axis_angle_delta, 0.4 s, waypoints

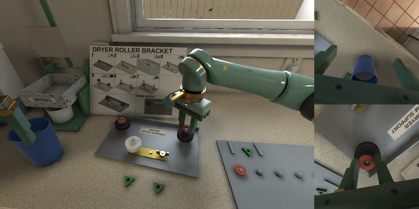R 477 -231 979, 0 0 -100, 89 45 0, 31. L 417 201 1125, 0 0 -100, 0 100 0, 110. Base. Head -18 36. Camera 174 -27 1330, 77 -25 -59, -31 -95 0

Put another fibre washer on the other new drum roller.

right position: 0.0 0.0 -0.4; rotation: 0.01 -1.00 0.09 0.1; gripper: 2.1
left position: 0.0 0.0 0.0
base: 0.0 0.0 0.0
